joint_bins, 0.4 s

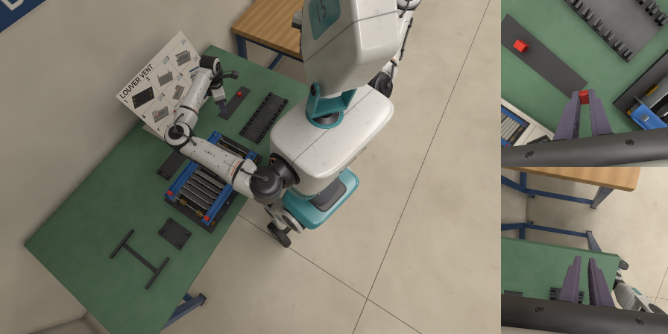R joints 129 64 -123 101 -74 90 106, 438 -370 155, 0 -1 -100, -96 -27 1, 13. L joints 90 20 -87 80 -91 93 -55, 515 78 79, 0 0 -100, -91 42 0, 15. Torso joints 362. Base. Camera -96 371 929, 33 -21 -92, -67 -74 -7

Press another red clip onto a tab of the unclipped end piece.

128 128 128 128 128 128 128 26 130 156 132 162 132 132 79 0 128 128 128 128
